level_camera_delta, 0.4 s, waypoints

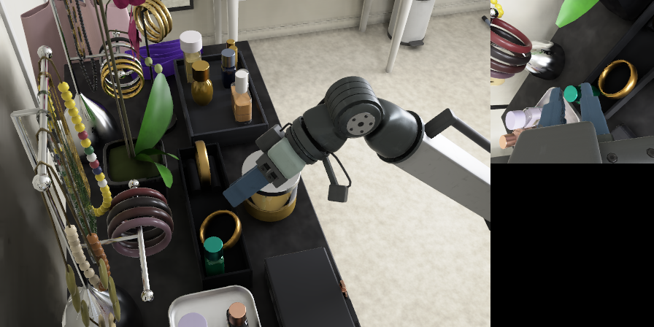R -6 646 520, -73 67 -15, 29 49 82, 22. Camera 2147, 1 74 67, 100 -1 0

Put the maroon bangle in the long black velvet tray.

R462467484537464512500
